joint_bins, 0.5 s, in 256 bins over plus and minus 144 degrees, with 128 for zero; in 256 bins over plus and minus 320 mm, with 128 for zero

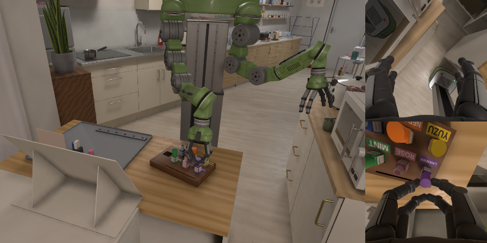R joints -18 37 14 52 137 115 82, 658 -33 99, 17 -3 -99, 22 98 0, 17, tips 18 -17 146, 18 16 146, -18 7 144, -18 -4 144. L joints 45 -15 83 61 70 -160 142, 391 510 253, 15 15 -98, 46 -89 -6, 126, tips 18 74 147, 18 -74 147, -18 -74 147, -18 74 147. Torso joints 801. Base. Camera 1491 -75 672, -90 -3 -43, -5 100 4

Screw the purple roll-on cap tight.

127 136 122 122 120 134 176 4 128 128 128 128 128 128 128 128 128 128 128 128 128 128 128 128 128 128 128 255 128 128 128 128 128 128 128 128 128 128 128 128 128 128 128 128
